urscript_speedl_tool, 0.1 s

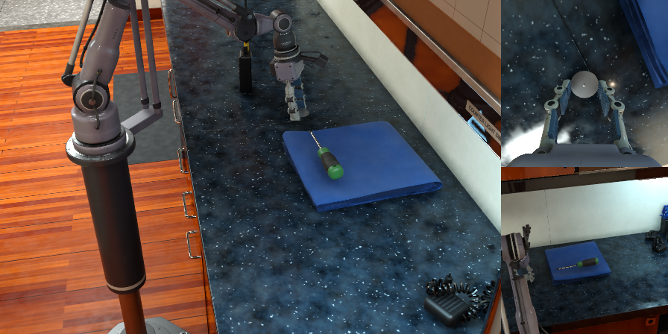R 110 776 1365, 20 98 -7, -33 0 -94, 47. Camera 798, -1 57 82, 100 2 0

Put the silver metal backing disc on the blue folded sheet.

speedl(in_tool([0.001, 0.003, -0.058, 0.00, 0.00, 0.00]), a=5)
rq_move(164)
